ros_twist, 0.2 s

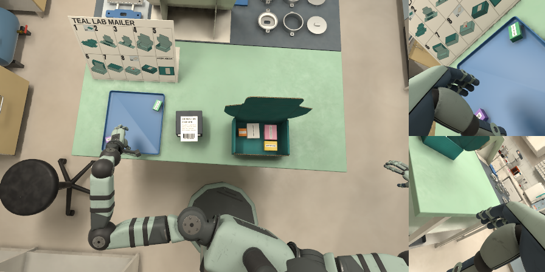R 514 -503 994, 10 14 -98, 57 80 17, 81, tips 12 -10 103, 18 88 105, 3 90 106, -11 90 102. L 270 596 961, 2 -5 -100, -83 -55 1, 71, tips 12 3 104, 18 -81 105, 3 -81 105, -11 -82 103. Base. Camera 224 238 1964, 17 5 -98, 35 -94 1

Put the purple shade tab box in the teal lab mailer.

right_twist: {linear: {x: 0.000, y: 0.000, z: 0.000}, angular: {x: 0.00, y: 0.00, z: 0.00}}
right_gripper: {position: 0.081}
right_thumb: {thumb_x: 0.000, thumb_y: 0.000, thumb_z: 0.000}
right_index: {index_x: 0.000, index_y: 0.000, index_z: 0.000}
right_middle: {middle_x: 0.000, middle_y: 0.000, middle_z: 0.000}
right_ring: {ring_x: 0.000, ring_y: 0.000, ring_z: 0.000}
left_twist: {linear: {x: -0.052, y: 0.249, z: -0.071}, angular: {x: 0.11, y: 0.05, z: 0.21}}
left_gripper: {position: 0.072}
left_thumb: {thumb_x: 0.000, thumb_y: 0.000, thumb_z: 0.000}
left_index: {index_x: 0.000, index_y: 0.000, index_z: 0.000}
left_middle: {middle_x: 0.000, middle_y: 0.000, middle_z: 0.000}
left_ring: {ring_x: 0.000, ring_y: 0.000, ring_z: 0.000}
cmd_vel: {linear: {x: 0.000, y: 0.000}, angular: {z: 0.00}}
